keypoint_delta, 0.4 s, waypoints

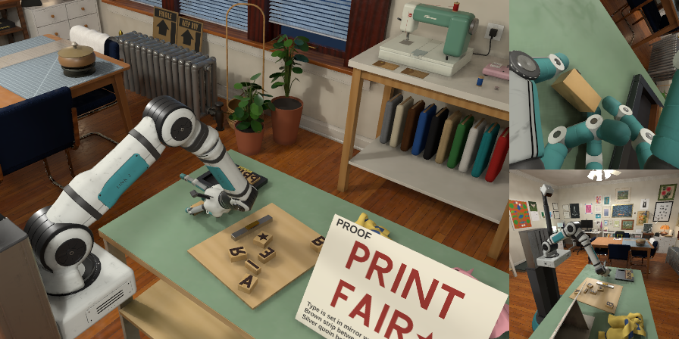R -163 1018 1308, -57 56 60, 73 1 69, 47, tips 0 -58 147, 112 -36 129, 11 15 147, -11 15 147, 20 7 94. Base. Camera 1044, 1 56 83, 100 -1 0

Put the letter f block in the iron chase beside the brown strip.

R482470520540556463532556457t500499500i500500500m500501500r499500500l500500500 B500500500
